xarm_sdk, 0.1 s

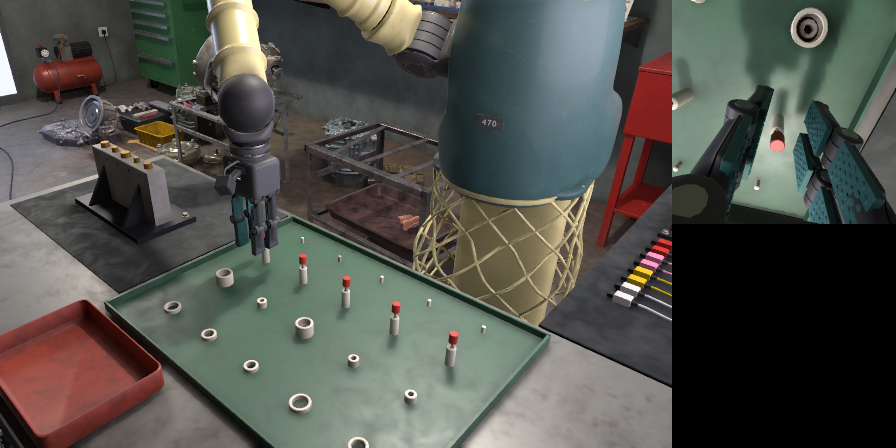R 719 -214 59, 0 0 -100, -16 -99 0, 30. Camera 1323 344 522, -74 -48 -48, -55 84 0
arm.set_servo_cartesian([718.6, -214.3, 59.3, -180.0, 0.0, -9.2])
arm.set_gripper_position(229)

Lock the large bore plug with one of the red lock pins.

arm.set_servo_cartesian([718.6, -214.6, 59.1, -179.9, 0.0, -9.2])
arm.set_gripper_position(46)
